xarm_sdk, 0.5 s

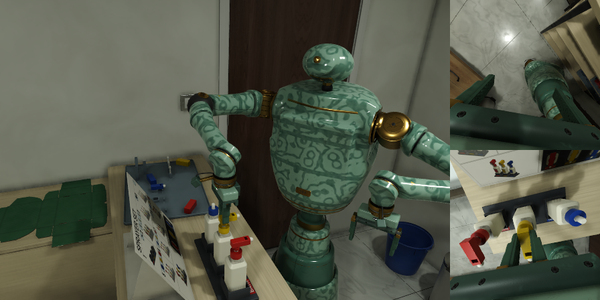R 510 -113 1062, 0 0 -100, -58 -82 0, 19. L 270 282 991, 0 0 -100, 0 -100 0, 110. Base. Camera 1215 376 1694, -74 -52 -42, -58 82 1
right.set_servo_cartesian([510.3, -112.9, 1061.8, -179.8, 0.1, -35.4])
right.set_gripper_position(146)
left.set_servo_cartesian([269.8, 282.3, 991.3, 180.0, 0.1, 0.0])
left.set_gripper_position(850)
base.move(0.0, 0.0, 0.0)

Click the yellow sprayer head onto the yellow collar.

right.set_servo_cartesian([510.0, -112.4, 1054.8, -179.8, 0.0, -35.4])
right.set_gripper_position(278)
left.set_servo_cartesian([269.4, 282.1, 991.4, 180.0, 0.0, 0.0])
base.move(0.1, 0.0, 0.0)
